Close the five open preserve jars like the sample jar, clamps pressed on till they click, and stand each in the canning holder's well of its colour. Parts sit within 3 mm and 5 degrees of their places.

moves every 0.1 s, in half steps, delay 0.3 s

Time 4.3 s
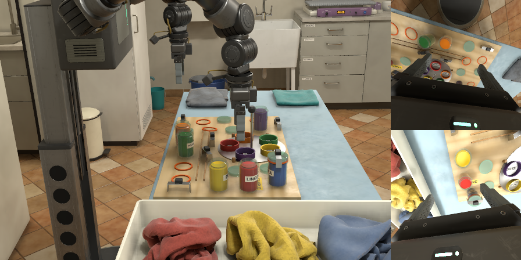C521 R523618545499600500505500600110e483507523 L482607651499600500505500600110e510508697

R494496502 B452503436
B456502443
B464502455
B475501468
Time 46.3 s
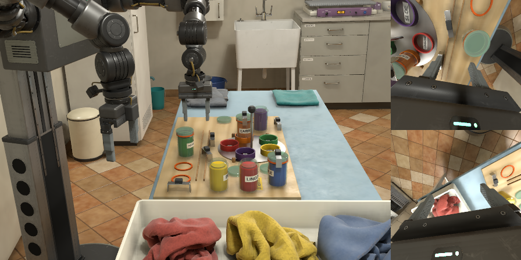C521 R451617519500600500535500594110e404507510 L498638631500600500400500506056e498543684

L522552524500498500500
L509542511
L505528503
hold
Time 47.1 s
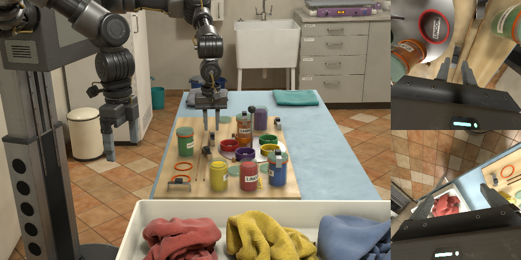C521 R451617519500600500535500594110e404507510 L509652643500600500400500504028e500552694

L503518500500496500500
L503524500
L502524499
L500520500
L500514500
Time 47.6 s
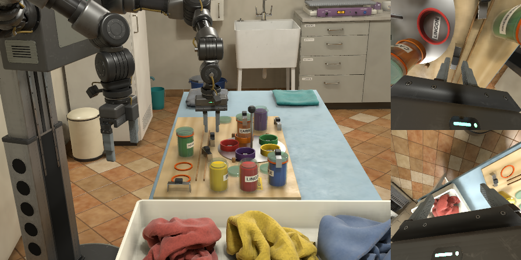C521 R451617519500600500535500594110e404507510 L510655643500600500400500502028e500553694

hold
hold
hold
L500500500500500500479
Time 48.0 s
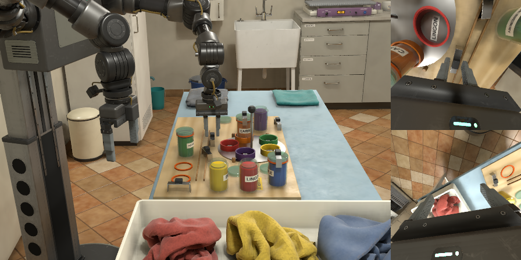C521 R451617519500600500535500594110e404507510 L510658642500600500400500502028e499556693

hold
hold
hold
hold
hold
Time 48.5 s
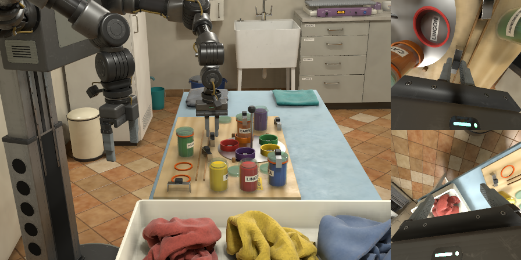C521 R451617519500600500535500594110e404507510 L510658642500600500400500502015e499556692

L500494500
L500484500
L499464498500496500500
L496440495500492500500
L486422486500488500500
L473410473500486500500
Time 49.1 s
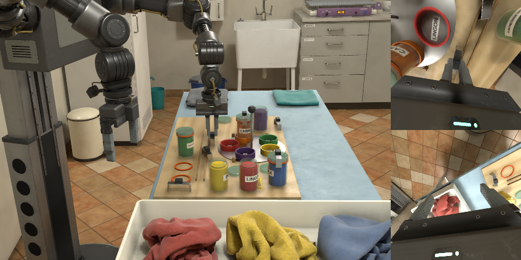C521 R451617519500600500535500594110e404507510 L510657642500600500400500502015e499555693

L455416457501486502500
L443428441501486502500e492444448
L432446431501486502500e485448433
L430460428500486500500e481464431
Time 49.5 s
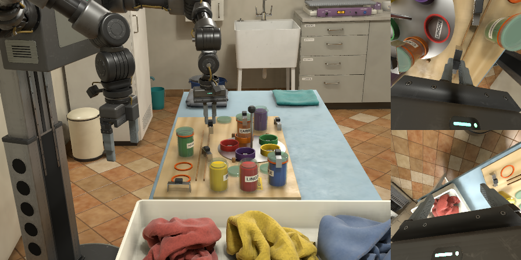C521 R451617519500600500535500594110e404507510 L507643639500600500400500494015e501546694

L435478434500486500500e478480433
L446490446500488500500e477482439
L462504462500492500500e482490455
L478512479498496501500e489502473
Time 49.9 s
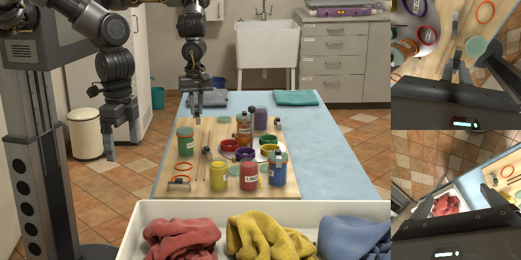C521 R450617519500600500535500594110e404507510 L494631627500600500401500484015e498537682

L493514491498498501500
L500508497
hold
hold
